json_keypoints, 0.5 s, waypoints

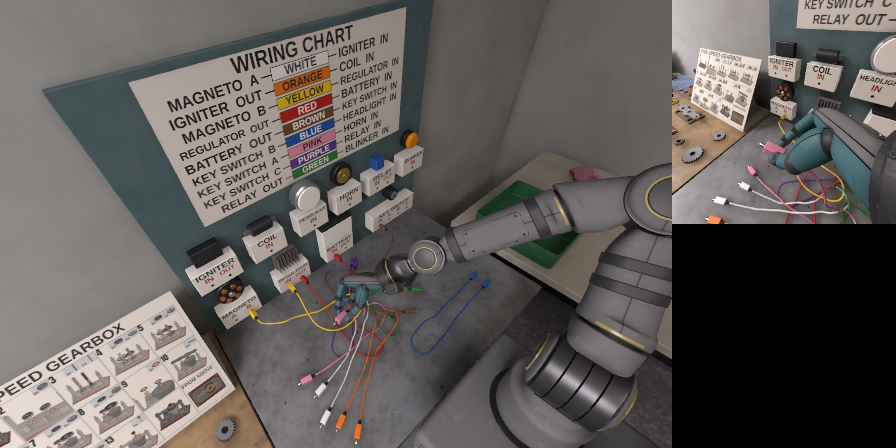R 398 157 231, -13 65 -75, 98 18 -2, 2, tips 13 29 104, 13 48 105, 5 38 53. Base. Camera 124 338 800, 60 -41 -69, -63 -77 -8
{"arm": {"points": [413.6, 79.7, 321.3, 387.2, 155.3, 231.2, 408.8, 159.2, 230.8], "thumb": [13.4, 28.5, 104.1], "index": [13.2, 48.3, 105.4], "middle": [5.4, 37.8, 53.2]}, "base": [0.0, 0.0, 0.000]}

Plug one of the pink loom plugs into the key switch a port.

{"arm": {"points": [428.0, -72.2, 353.9, 429.9, 10.7, 266.5, 448.7, 4.5, 263.4], "thumb": [16.0, 43.9, 98.9], "index": [16.0, 33.0, 98.9], "middle": [5.4, 37.8, 53.0]}, "base": [0.1, 0.0, 0.000]}
